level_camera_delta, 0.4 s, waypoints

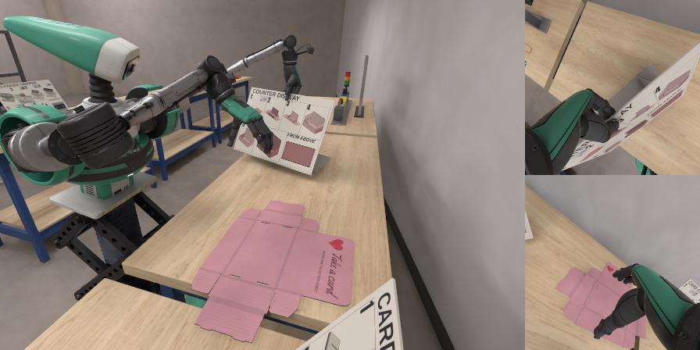R -40 253 738, 0 100 0, 95 0 -33, 96, tips 15 -12 123, 21 106 124, 4 106 125, -13 107 122, -28 104 102. L 106 205 1199, -39 82 -41, -58 -57 -59, 0, tips 15 -43 122, 20 -56 125, 4 -55 124, -13 -53 121, -27 -56 108. Base. Camera 497, 0 43 90, 100 1 0

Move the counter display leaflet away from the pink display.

R499500500 L514518523500478500500t504471484i500521490m500507496r500502499l501500500 B500500500
